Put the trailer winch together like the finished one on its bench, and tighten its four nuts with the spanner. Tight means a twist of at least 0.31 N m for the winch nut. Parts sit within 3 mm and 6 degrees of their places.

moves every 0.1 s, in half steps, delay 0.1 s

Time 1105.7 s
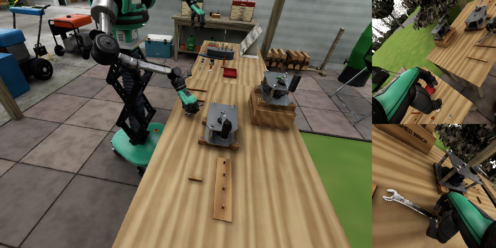C538 R508648457500600501576500435012t517528606i518566608m506544574r490540566l479539560e416565444 L519571604500600500418500558036t515478624i524428625m507427625r490460566l479461560e446467653

hold
hold
hold
R498498500
R498502500500498500500
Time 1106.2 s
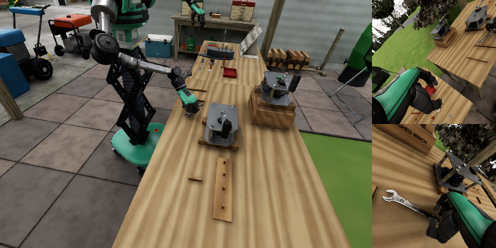C538 R508648457500600501576500435012t517528606i518566608m506544574r490540566l479539560e416566444 L519571604500600500418500558036t515478624i524428625m507427625r490460566l479461560e446467653

R498506498500494500500
R499508496500492500500
R497508495500490500500
R496508497500492500500
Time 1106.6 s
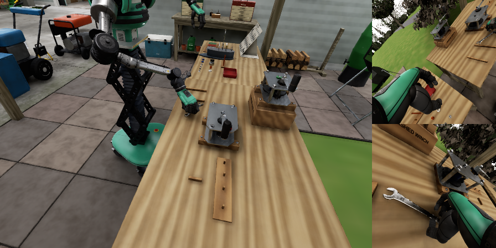C538 R508649457500600501578500438012t517528606i518566608m506544574r490540566l479539560e416565444 L519571604500600500418500558036t515478624i524428625m507427625r490460566l479461560e446467653

R496506497500494500500
R498504500500496500500
hold
R500500500
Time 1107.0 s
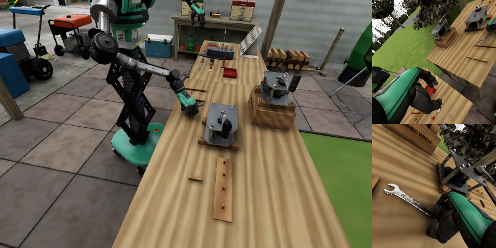C538 R507651456500600500581501442012t517528606i518566608m506544574r490540566l479539560e415565443 L519571604500600500418500558036t515478624i524428625m507427625r490460566l479461560e446467653

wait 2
R500500500
R500502500
R500504500
R500506500
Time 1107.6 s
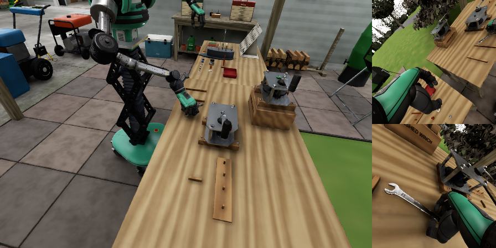C538 R507651456500600500581501441012t517528606i518566608m506544574r490540566l479539560e415565443 L519571604500600500418500558036t515478624i524428625m507427625r490460566l479461560e446467653

R500506500
R500504500
R500504500
R500506500
